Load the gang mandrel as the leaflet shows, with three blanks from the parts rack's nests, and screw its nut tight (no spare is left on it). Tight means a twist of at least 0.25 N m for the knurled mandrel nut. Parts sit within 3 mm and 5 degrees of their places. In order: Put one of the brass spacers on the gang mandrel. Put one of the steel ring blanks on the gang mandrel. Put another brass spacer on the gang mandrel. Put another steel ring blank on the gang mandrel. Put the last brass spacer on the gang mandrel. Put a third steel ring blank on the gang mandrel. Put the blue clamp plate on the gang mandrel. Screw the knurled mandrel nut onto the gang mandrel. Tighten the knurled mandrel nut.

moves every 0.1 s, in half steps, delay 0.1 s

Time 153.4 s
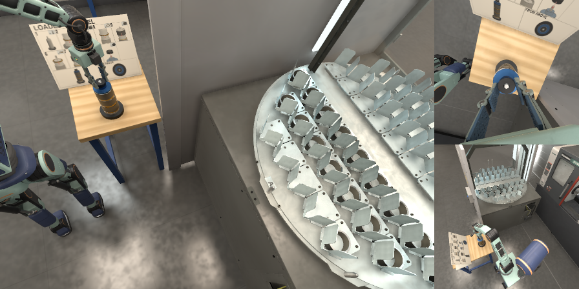C561 R403705427500600501561499579041e354585375

R500500500500532500500
R500500500500530500500
R500500500497530500500e500502503
R501500501497530500500
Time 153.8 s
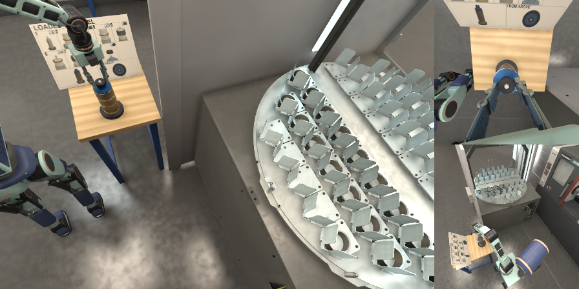C561 R403705427500600501578499563042e352585377

R501502499500528500500
R500500500501524499500
R501500501500522500500
R501500501500522500500
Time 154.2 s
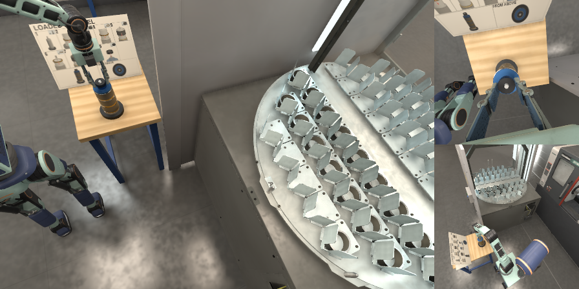C561 R403705427500600501588499547041e352585377

R501500501500522500500
R501500501500524500500
R501500501500534500500
R500500500500496500500
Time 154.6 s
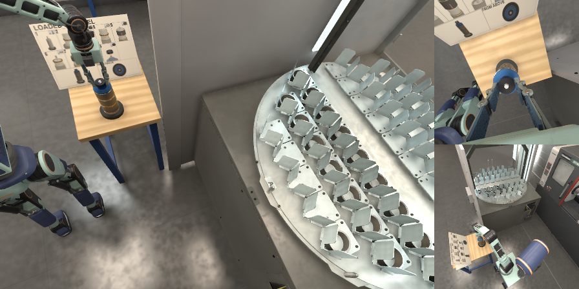C561 R403705427500600501595500531040e351585379

hold
hold
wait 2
R500500500500508500500
R500500500500518500500
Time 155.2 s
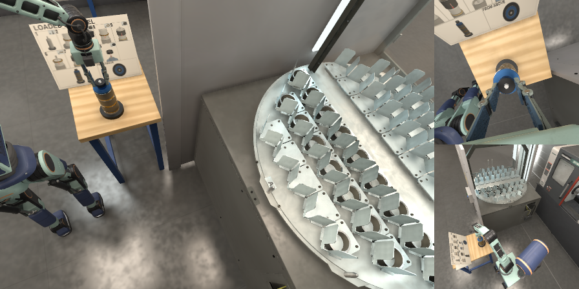C561 R403705427500600501594500535040e351585379

R500500500500528500500
R500500500500534500500
R500500500500532500500
R501500501500526500500
